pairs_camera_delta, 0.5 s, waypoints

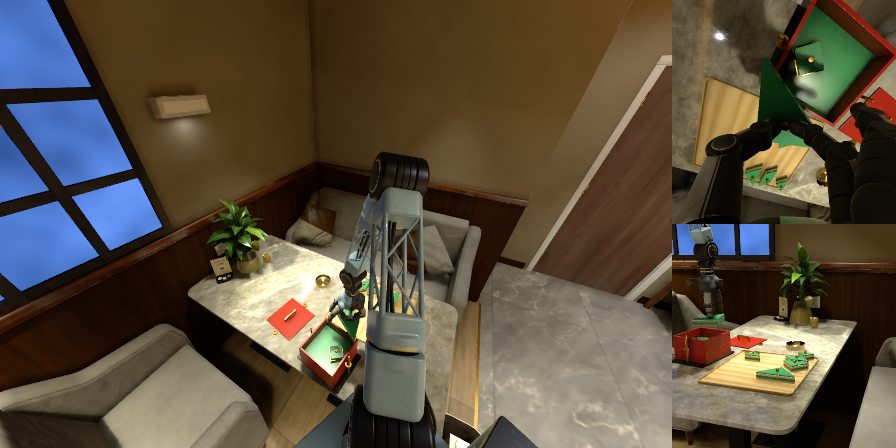R 67 428 1027, 0 83 55, -99 -9 14, 8, tips 0 -15 175, 30 95 176, 0 17 177, -30 96 176. Base. Camera 1172, 0 -84 -55

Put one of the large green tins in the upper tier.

position x=-107 y=+36 z=-68 rotation rx=-0.2 ry=-15.8 rz=-10.6 grip=-8 thumb thumb_x=+0 thumb_y=+8 thumb_z=-3 index index_x=+0 index_y=+0 index_z=+0 middle middle_x=+0 middle_y=-12 middle_z=-5 ring ring_x=+0 ring_y=+0 ring_z=+0
